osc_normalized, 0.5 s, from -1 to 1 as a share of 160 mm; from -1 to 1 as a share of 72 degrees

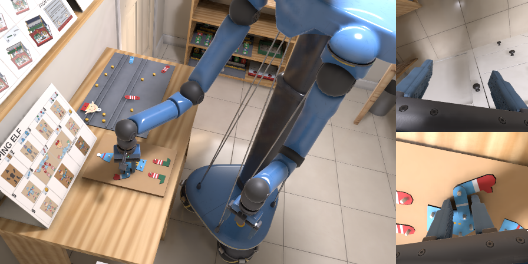R 618 -123 27, 0 1 -100, 90 -44 0, 33. L 407 303 53, 3 1 -100, -26 97 0, 94. Base. Camera 964 578 1120, -47 -49 -74, -80 58 13

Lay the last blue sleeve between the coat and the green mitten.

[-0.003, 0.004, 0.168, 0.000, 0.000, 0.000, 0.30, 0.000, 0.000, 0.000, 0.000, 0.000, 0.000, -1.00, 0.000, 0.000, 0.000]
